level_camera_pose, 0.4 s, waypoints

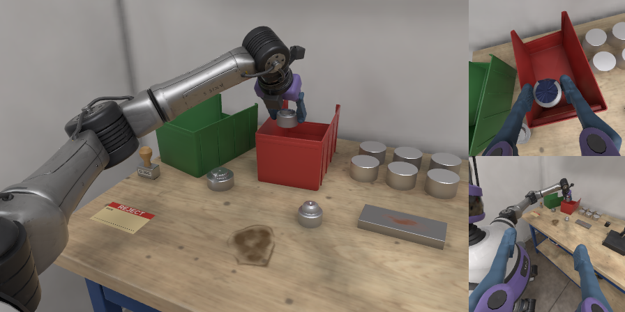R 97 69 0, -26 36 90, 95 26 17, 100. L 105 333 852, 27 79 55, 90 0 -43, 46. Camera 492, -2 46 89, 100 4 0
R524517250474536590595526517100 L526583463527579555590500457046

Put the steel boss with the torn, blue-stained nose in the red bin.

L536601478527578557590500457037
